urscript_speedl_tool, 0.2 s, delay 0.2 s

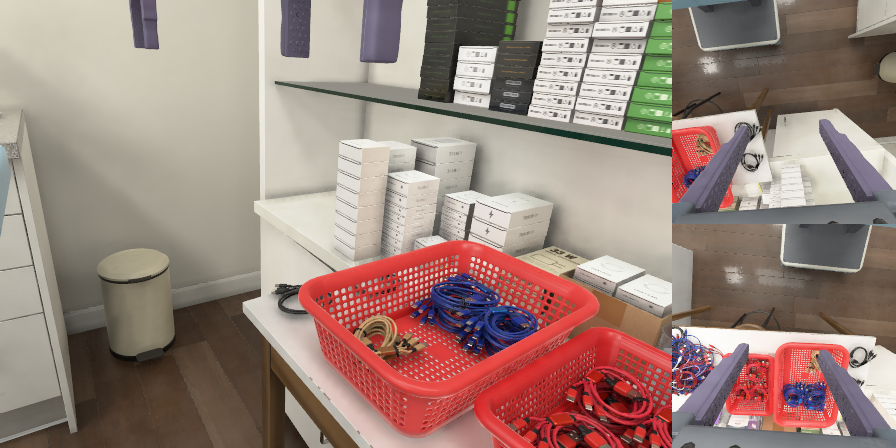R -3 -10 274, 0 100 0, -54 0 84, 80. L -281 -8 698, 0 100 0, -52 0 85, 80. Camera 392, 2 36 93, 100 -5 0

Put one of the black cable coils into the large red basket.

speedl(in_tool([0.000, 0.000, 0.000, 0.00, 0.00, 0.00]), a=5) # right
rq_move(0) # right
speedl(in_tool([-0.085, -0.092, 0.095, 0.00, 0.01, 0.59]), a=5) # left
rq_move(29) # left
